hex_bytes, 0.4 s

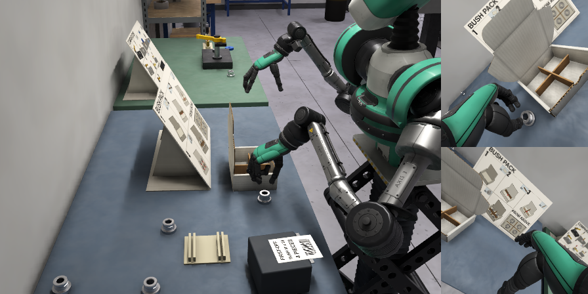R 148 530 1443, 0 100 0, -100 0 -6, 96, tips 15 -12 123, 21 106 124, 4 106 125, -13 107 122, -28 104 102. L 120 642 1032, 0 100 0, 98 0 -19, 19, tips 15 -29 125, 24 -65 126, 6 -63 125, -10 -41 66, -21 -39 59. Base. Camera 717, 0 47 89, 100 1 0

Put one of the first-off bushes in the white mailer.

80080080080080080000080080080080080080080080080080080080080080080080080080080080080045480B9E77DD7AD62B7DB7FE8CF59B800800800800800800800800800
